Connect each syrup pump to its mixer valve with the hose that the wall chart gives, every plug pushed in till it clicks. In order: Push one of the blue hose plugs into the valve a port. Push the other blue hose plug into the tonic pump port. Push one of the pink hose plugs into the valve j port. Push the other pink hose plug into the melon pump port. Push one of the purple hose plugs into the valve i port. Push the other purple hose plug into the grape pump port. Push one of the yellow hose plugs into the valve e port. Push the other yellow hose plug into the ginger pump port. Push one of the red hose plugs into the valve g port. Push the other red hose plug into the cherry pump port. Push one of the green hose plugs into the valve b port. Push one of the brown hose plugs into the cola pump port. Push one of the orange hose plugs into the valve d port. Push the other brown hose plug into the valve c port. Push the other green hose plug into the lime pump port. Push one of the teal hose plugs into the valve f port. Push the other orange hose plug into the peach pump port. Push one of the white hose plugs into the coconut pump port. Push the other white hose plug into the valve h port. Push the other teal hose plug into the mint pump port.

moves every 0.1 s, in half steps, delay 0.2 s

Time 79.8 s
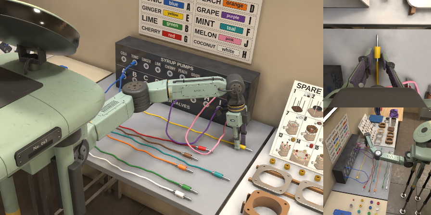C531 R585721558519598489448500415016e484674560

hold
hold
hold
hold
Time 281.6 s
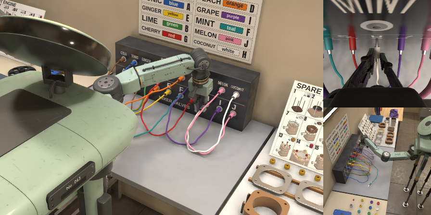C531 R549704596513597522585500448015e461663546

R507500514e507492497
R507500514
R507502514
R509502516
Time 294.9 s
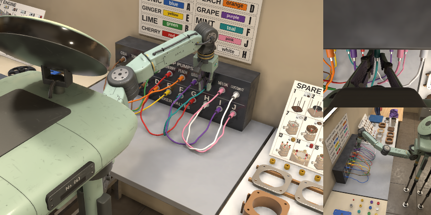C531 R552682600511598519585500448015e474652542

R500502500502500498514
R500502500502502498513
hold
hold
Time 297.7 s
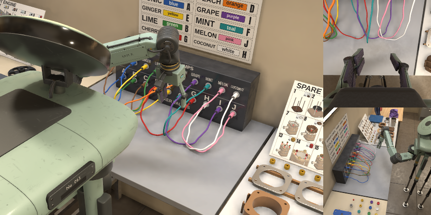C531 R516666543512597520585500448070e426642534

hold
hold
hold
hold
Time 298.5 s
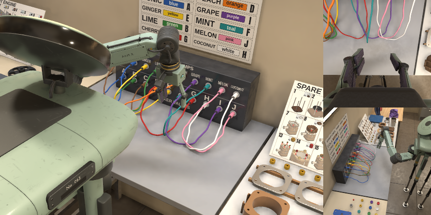C531 R516666543512597520585500448070e426642534

done
